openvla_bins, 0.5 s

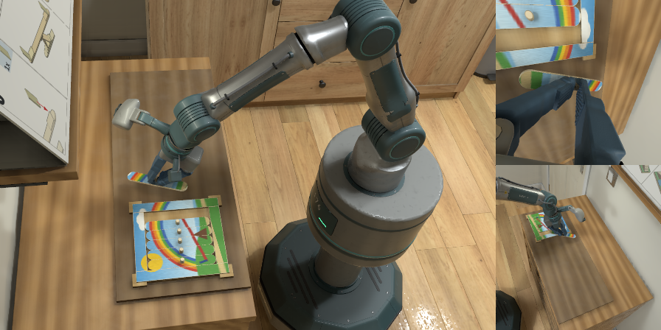R -217 26 1313, -46 48 74, -86 -44 -25, 8. Camera 1143, 10 -61 -78

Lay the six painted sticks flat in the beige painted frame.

155 159 112 136 85 78 23
